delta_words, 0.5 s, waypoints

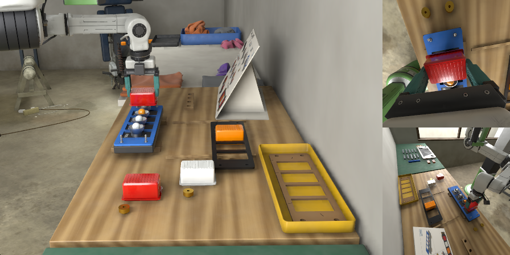R -176 412 1482, 0 99 12, 100 0 -2, 85. Base. Camera 533, -1 35 94, 100 3 0

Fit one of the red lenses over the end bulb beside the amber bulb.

R down 11 away 1 ccw 1 close 10 B500500500
